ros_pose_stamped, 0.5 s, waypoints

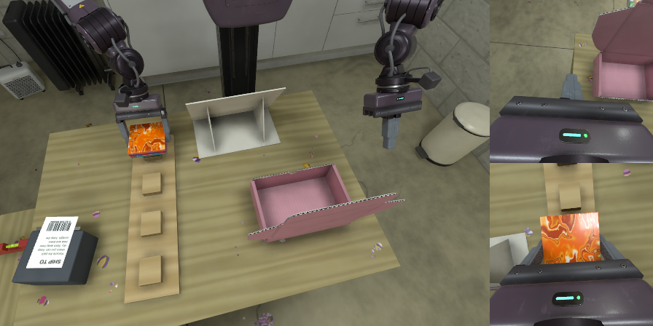R 420 -368 76, 45 -4 -89, -7 -100 1, 98. L 632 211 175, 64 0 -77, -1 -100 -1, 0. Base. Camera 889 -203 668, -49 12 -86, 22 97 1
right_pose: {position: {x: 0.4195, y: -0.3684, z: 0.0755}, orientation: {x: 0.972, y: -0.032, z: 0.234, w: 0.011}}
right_gripper: {position: 0.0979}
left_pose: {position: {x: 0.6321, y: 0.2112, z: 0.1746}, orientation: {x: -0.940, y: 0.003, z: -0.341, w: 0.002}}
left_gripper: {position: 0.0000}
base: {forward: 0.0000, left: 0.0000, turn_left: 0.000}

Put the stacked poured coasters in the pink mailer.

right_pose: {position: {x: 0.4713, y: -0.3522, z: 0.0896}, orientation: {x: 0.971, y: -0.031, z: 0.235, w: 0.010}}
right_gripper: {position: 0.0850}
left_pose: {position: {x: 0.6320, y: 0.2113, z: 0.1747}, orientation: {x: -0.940, y: 0.003, z: -0.341, w: 0.002}}
base: {forward: -0.0001, left: -0.0002, turn_left: 0.000}
